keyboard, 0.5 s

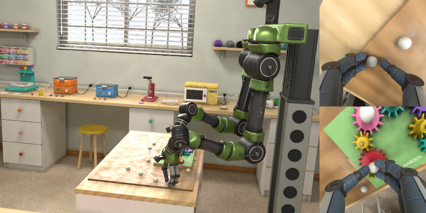R 119 604 1782, 0 100 0, 63 0 77, 8, tips 0 -14 144, 12 12 146, -12 11 146. L 72 647 1535, 0 100 0, -48 0 88, 26, tips 0 22 146, 12 -21 147, -12 -21 147. Base. Camera 1434, 1 20 98, 100 -4 0

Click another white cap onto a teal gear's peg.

R> a6 r7 w11 z9 thumb 0 -15 4 index 0 14 4 middle 0 11 3 L> w1 x26 thumb 0 -1 -1 index 0 6 0 middle 0 2 0
